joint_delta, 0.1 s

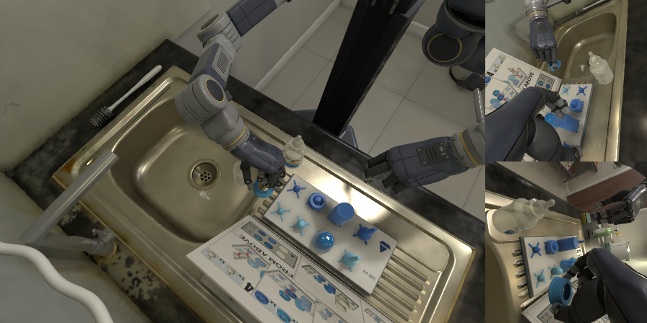R joints 2 83 -53 46 96 -85 -98, 587 88 277, 36 31 -88, -63 77 1, 24, tips 15 20 124, 15 73 125, 6 45 63, -10 43 56, -22 42 51. L joints 84 97 -68 107 115 -74 -18, 413 274 318, 0 0 -100, -71 71 0, 51, tips 15 -14 124, 24 -80 125, 7 -80 125, -10 -40 66, -21 -39 60. Torso joints 525. Base. Camera 748 197 835, -28 -30 -91, -66 75 -4

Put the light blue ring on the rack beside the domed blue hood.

R453510493470498521508484t501514497i502487497m500500500r500500500l501499501 L500500500500501500500501t500500499i500500500r500500500l500500500 B500500500
